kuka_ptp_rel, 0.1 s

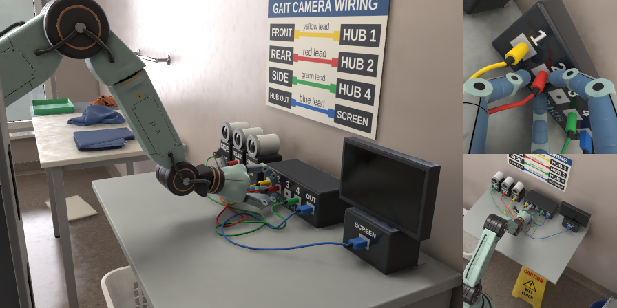R joints -2 44 104 0 -47 65, 709 24 43, 95 3 -32, 16 -90 40, 26, tips 0 -21 147, 18 11 147, -18 10 147. Torso joints 287. Base. Camera 166 -791 427, 45 84 -29, 88 -47 0

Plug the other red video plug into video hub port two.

PTP_REL {A1 0.00, A2 -0.28, A3 0.11, A4 0.00, A5 0.17, A6 0.00}
GRIP(25.5)
